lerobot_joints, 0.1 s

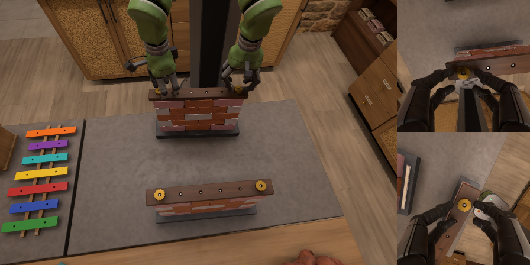R joints -15 25 35 56 66 -155 -140, 591 -60 266, 1 0 -100, -75 -66 -1, 36, tips 18 -26 147, 18 26 147, -18 25 146, -18 -26 147. L joints -4 -13 97 20 48 -131 149, 520 164 266, 0 0 -100, 12 -99 0, 36, tips 18 26 146, 18 -26 146, -18 -26 147, -18 25 146. Torso joints 818. Base. Camera 999 124 782, -47 -8 -88, -21 98 2
{"right_j1.pos": -15.1, "right_j2.pos": 24.8, "right_j3.pos": 35.2, "right_j4.pos": 55.8, "right_j5.pos": 65.9, "right_j6.pos": -154.6, "right_j7.pos": -140.4, "right_grip.pos": 29, "right_thumb_x.pos": 18.5, "right_thumb_y.pos": -26.0, "right_thumb_z.pos": 146.6, "right_index_x.pos": 18.4, "right_index_y.pos": 26.2, "right_index_z.pos": 146.8, "right_middle_x.pos": -18.4, "right_middle_y.pos": 25.3, "right_middle_z.pos": 146.3, "right_ring_x.pos": -18.4, "right_ring_y.pos": -25.7, "right_ring_z.pos": 146.6, "left_j1.pos": -4.5, "left_j2.pos": -12.7, "left_j3.pos": 96.7, "left_j4.pos": 20.3, "left_j5.pos": 47.8, "left_j6.pos": -131.3, "left_j7.pos": 149.2, "left_grip.pos": 29, "left_thumb_x.pos": 18.4, "left_thumb_y.pos": 26.2, "left_thumb_z.pos": 146.5, "left_index_x.pos": 18.4, "left_index_y.pos": -25.9, "left_index_z.pos": 146.4, "left_middle_x.pos": -18.4, "left_middle_y.pos": -25.6, "left_middle_z.pos": 146.7, "left_ring_x.pos": -18.4, "left_ring_y.pos": 25.3, "left_ring_z.pos": 146.2, "t1.pos": 817.9, "forward.pos": 0.0, "left.pos": 0.0, "turn_left.pos": 0.0}

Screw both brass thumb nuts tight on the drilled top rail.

{"right_j1.pos": -14.7, "right_j2.pos": 24.8, "right_j3.pos": 33.6, "right_j4.pos": 58.3, "right_j5.pos": 68.4, "right_j6.pos": -157.5, "right_j7.pos": -154.3, "right_grip.pos": 29, "right_thumb_x.pos": 18.5, "right_thumb_y.pos": -25.8, "right_thumb_z.pos": 146.5, "right_index_x.pos": 18.4, "right_index_y.pos": 26.1, "right_index_z.pos": 146.9, "right_middle_x.pos": -18.4, "right_middle_y.pos": 24.7, "right_middle_z.pos": 146.2, "right_ring_x.pos": -18.4, "right_ring_y.pos": -25.6, "right_ring_z.pos": 146.4, "left_j1.pos": -4.9, "left_j2.pos": -11.8, "left_j3.pos": 96.8, "left_j4.pos": 18.9, "left_j5.pos": 47.5, "left_j6.pos": -130.7, "left_j7.pos": 165.8, "left_grip.pos": 29, "left_thumb_x.pos": 18.4, "left_thumb_y.pos": 27.0, "left_thumb_z.pos": 146.7, "left_index_x.pos": 18.4, "left_index_y.pos": -26.6, "left_index_z.pos": 147.0, "left_middle_x.pos": -18.4, "left_middle_y.pos": -25.4, "left_middle_z.pos": 146.4, "left_ring_x.pos": -18.4, "left_ring_y.pos": 24.7, "left_ring_z.pos": 146.1, "t1.pos": 817.9, "forward.pos": -0.2, "left.pos": -0.1, "turn_left.pos": 0.0}
